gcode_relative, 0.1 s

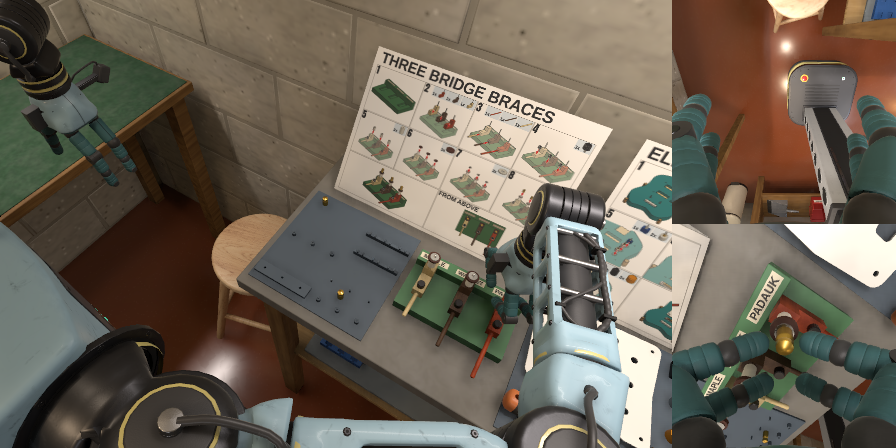R 505 -430 933, 0 0 -100, -84 -54 0, 19, tips 19 -17 109, 19 18 109, -19 17 109, -19 -16 109. L 318 249 1047, 0 0 -100, 0 -100 0, 112, tips 19 66 131, 19 -66 131, -19 -66 131, -19 66 131. Base. Camera 93 -344 1553, 51 29 -81, 52 -86 2

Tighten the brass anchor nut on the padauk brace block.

T1 G91 G1 X-1.1 Y-1.4 Z1.1 A0.0 B0.0 C5.2 S18.8
